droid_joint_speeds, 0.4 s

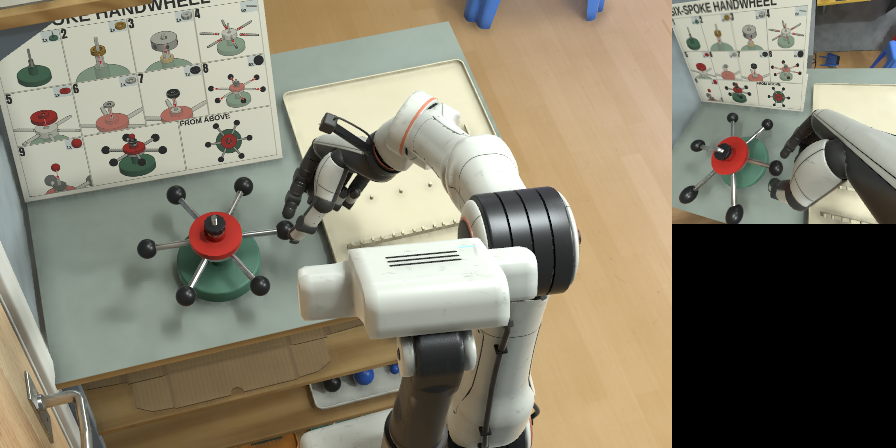R joints 9 0 132 34 46 -30, 488 102 998, -26 61 -75, 91 -11 -41, 24, tips 21 35 176, 22 99 178, 9 62 104, -14 58 93, -30 55 84. Torso joints 540. Base. Camera -352 344 2333, 51 -19 -84, -30 -95 3

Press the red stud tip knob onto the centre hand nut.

[0.02, -0.02, -0.03, -0.06, 0.06, 0.02, 0.83, 0.000, 0.000, 0.000, 0.000, 0.000, 0.000, -0.001, -0.002, 0.002, 0.000, 0.000, 0.000, 0.000, 0.000, 0.000, 0.000, 0.000, 0.000, 0.000]
